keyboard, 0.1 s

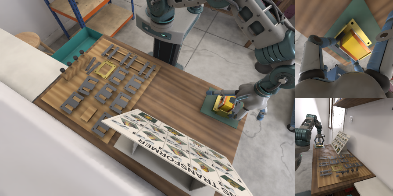R 390 569 222, 1 100 0, 48 0 88, 72, tips 0 -44 157, 128 0 135, 0 46 158, -103 0 152. Base. Camera 617, 1 91 42, 100 -1 0

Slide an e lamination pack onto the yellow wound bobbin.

> a1 w1 x15
